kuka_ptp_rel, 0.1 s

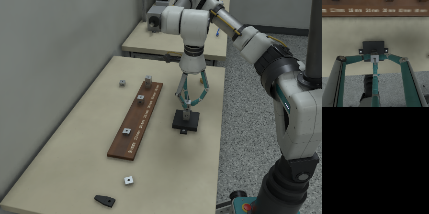R joints 134 44 -95 122 -63 96 30, 388 -114 91, -1 -6 -100, -68 -74 5, 19, tips 0 -21 198, 13 8 199, -9 5 198. Torso joints 180. Base. Camera 475 655 667, 1 -79 -61, -100 -2 0

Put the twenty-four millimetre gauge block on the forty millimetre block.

PTP_REL {A1 -0.23, A2 0.05, A3 -0.07, A4 0.11, A5 -0.26, A6 -0.12, A7 0.02}
GRIP(3.7)
